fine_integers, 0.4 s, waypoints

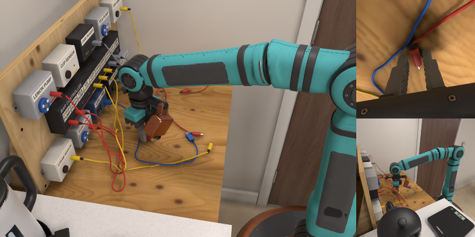R 521 -347 22, -4 4 -100, -74 -68 0, 22. Camera 555 428 738, -13 -75 -65, -98 18 -1
52072,-34682,2156,-28533,12524,822,2179

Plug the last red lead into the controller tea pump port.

52025,-34684,1435,-28487,12553,963,2126
